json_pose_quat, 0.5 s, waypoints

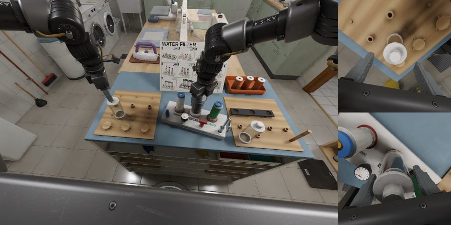R 535 -106 1020, 0 0 -100, 62 -78 0, 68. L 507 319 1071, 0 0 -100, -87 -50 0, 77. Camera 124 7 1467, 59 5 -80, 9 -100 0
{"right": {"position": [0.535, -0.106, 1.020], "rotation": [0.002, 0.944, 0.331, 0.000], "gripper": 0.068}, "left": {"position": [0.507, 0.319, 1.071], "rotation": [0.002, 0.866, -0.501, 0.001], "gripper": 0.077}}

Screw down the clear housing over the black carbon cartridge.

{"right": {"position": [0.536, -0.106, 1.020], "rotation": [0.000, 0.640, 0.768, -0.003]}}
